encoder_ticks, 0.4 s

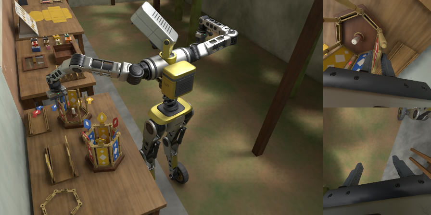R joints 50 109 -46 101 103 -93 -16, 283 -542 363, 0 0 -100, -24 97 0, 77. L joints -66 127 9 62 143 -51 -17, 438 551 168, 0 0 -100, -7 100 0, 21. Torso joints 476. Base. Camera -952 873 1233, 59 -51 -63, -62 -78 5
2612,3285,1526,3195,3219,992,1862,77,1300,3499,2155,2758,3671,1472,1855,21,476,0,0,2048

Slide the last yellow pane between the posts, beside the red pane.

2612,3285,1526,3195,3219,992,1862,77,1401,3491,2122,2791,3639,1423,1875,22,476,0,0,2048
